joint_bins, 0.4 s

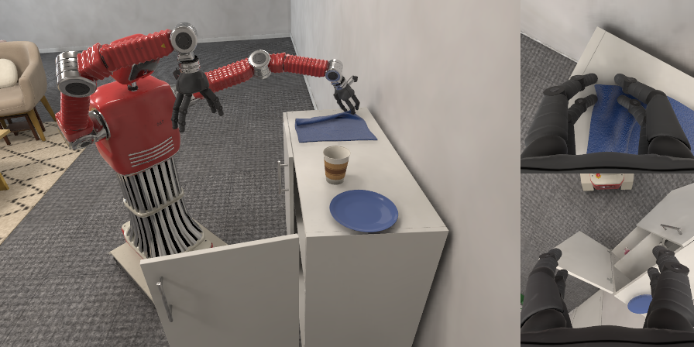R joints 154 5 -113 63 140 -99 -38, 544 -8 1069, 0 0 -100, 0 100 0, 126, tips 18 -74 147, 18 74 147, -18 74 147, -18 -74 147. L joints -41 122 26 41 106 -61 139, 574 829 824, 16 46 -87, 95 -32 0, 23, tips 19 17 147, 18 -22 146, -18 -23 147, -18 25 146. Torso joints 209. Camera 1391 -543 1494, -62 57 -55, 70 71 -6

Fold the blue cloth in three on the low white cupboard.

128 128 128 128 128 128 128 255 128 128 128 128 128 128 128 128 128 128 128 128 123 131 131 122 131 128 126 14 128 122 128 128 133 128 128 132 128 128 125 129 128
